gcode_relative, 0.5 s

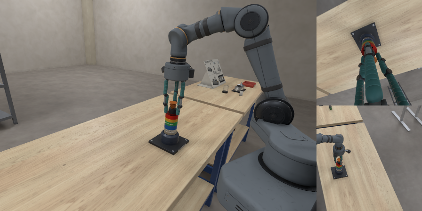R 494 86 1031, 0 0 -100, -69 72 0, 45. Base. Camera -79 516 1323, 79 -49 -36, -50 -86 7

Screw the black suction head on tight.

G91 G1 X0.6 Y-0.3 Z0.1 A-0.5 B-0.4 C38.5 S45.1
